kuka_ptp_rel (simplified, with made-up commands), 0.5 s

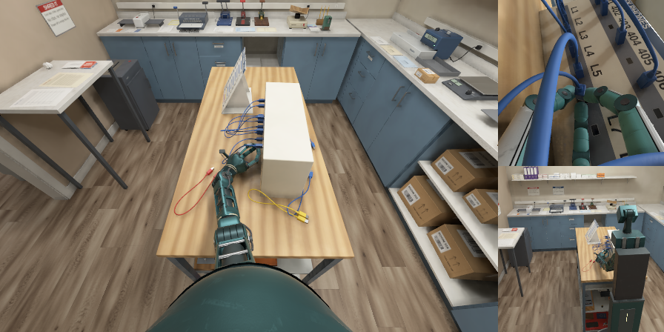R joints -12 31 51 -57 -30 114, 735 -27 57, 72 -69 10, -54 -46 71, 11, tips 0 -15 156, 10 6 152, -12 7 153. Torso joints 693. Base. Head 0 50. Camera 107 0 684, 64 0 -77, 0 -100 0

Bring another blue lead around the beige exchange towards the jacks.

PTP_REL {A1 -0.86, A2 1.32, A3 7.06, A4 18.90, A5 -15.50, A6 -22.75}
GRIP(0.4)
SET_thumb({thumb_x 0.0, thumb_y 18.8, thumb_z -14.5})
